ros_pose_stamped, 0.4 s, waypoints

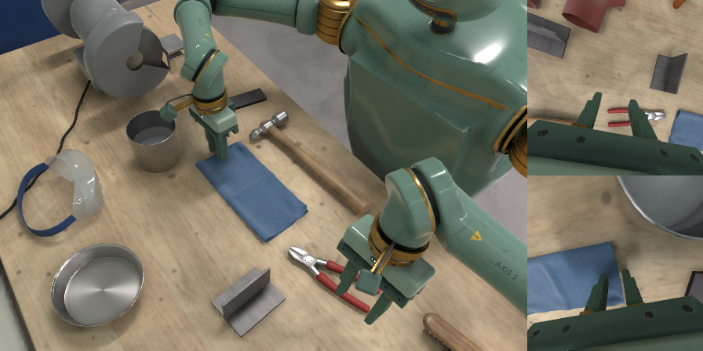R 443 -230 19, 1 9 -100, -2 -100 -9, 24. L 504 219 130, 26 -1 -96, 4 -100 2, 45. Camera 779 351 747, -39 -50 -78, -78 62 0
right_pose: {position: {x: 0.4434, y: -0.2297, z: 0.0193}, orientation: {x: -0.999, y: 0.008, z: -0.005, w: 0.043}}
right_gripper: {position: 0.0241}
left_pose: {position: {x: 0.5044, y: 0.2190, z: 0.1305}, orientation: {x: 0.991, y: 0.022, z: 0.133, w: 0.008}}
left_gripper: {position: 0.0446}

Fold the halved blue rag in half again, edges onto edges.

right_pose: {position: {x: 0.4435, y: -0.2292, z: 0.0088}, orientation: {x: -0.999, y: 0.009, z: -0.006, w: 0.043}}
left_pose: {position: {x: 0.5043, y: 0.2191, z: 0.1305}, orientation: {x: 0.991, y: 0.022, z: 0.133, w: 0.008}}
